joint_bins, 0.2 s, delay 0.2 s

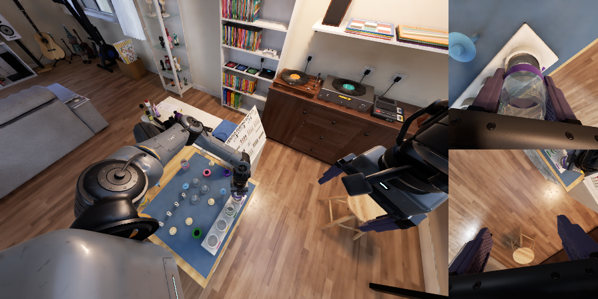R joints 150 -7 -130 86 -44 63 -172, 461 47 1424, 0 0 -100, 0 100 0, 94. L joints 53 51 -94 85 -53 -13 5, 393 307 863, -5 -11 -99, 91 -41 0, 53. Torso joints 774. Base. Camera 191 66 1738, 25 53 -81, 91 -42 0

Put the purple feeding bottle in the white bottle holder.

128 128 128 128 128 128 128 255 127 126 126 132 128 115 133 120 128 128 128 128
